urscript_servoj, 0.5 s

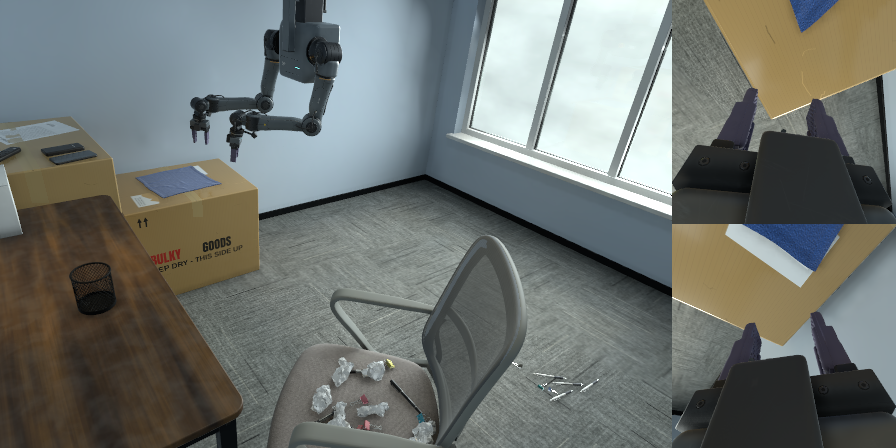R joints 4 6 16 90 -21 -96 -41, 435 -386 680, -3 -11 -99, 72 -70 5, 58. L joints 3 -5 -34 90 -14 -88 14, 391 -44 688, 9 -12 -99, -55 -83 6, 57. Torso joints 378. Base. Camera 1328 2065 1514, -54 -70 -46, -81 58 6
servoj([0.0634, 0.0978, 0.2854, 1.5755, -0.3698, -1.6679, -0.7212]) # right
rq_move(99) # right
servoj([0.0569, -0.0940, -0.5869, 1.5745, -0.2410, -1.5324, 0.2449]) # left
rq_move(100) # left
set_torso([0.378])
set_base([0.000, 0.000, 0.0000])

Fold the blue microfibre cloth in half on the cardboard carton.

servoj([0.0700, 0.1535, 0.2082, 1.5351, -0.4979, -1.6244, -0.8653]) # right
rq_move(126) # right
servoj([0.0562, -0.1126, -0.5551, 1.5240, -0.3723, -1.4348, 0.0861]) # left
rq_move(127) # left
